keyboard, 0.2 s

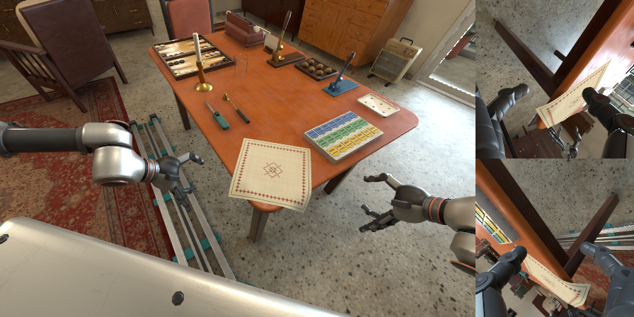R 394 513 267, -31 73 61, -9 62 -78, 68, tips 0 -45 145, 23 102 129, 0 40 146, -23 102 129. L -132 500 327, 57 72 39, 30 -62 72, 68, tips 0 45 145, 23 -99 132, 0 -41 146, -23 -103 129. Base. Head 14 52. Camera 539, 0 78 62, 100 0 0

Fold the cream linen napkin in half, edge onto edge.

R> a20 f10 s1 i7 q2 j2 x1 thumb 0 -3 0 index 0 1 -1 middle 0 6 0 ring 0 1 -1 L> d14 f8 s6 i5 e3 l5 x1 thumb 0 3 0 middle 0 -6 0 ring 0 0 -1
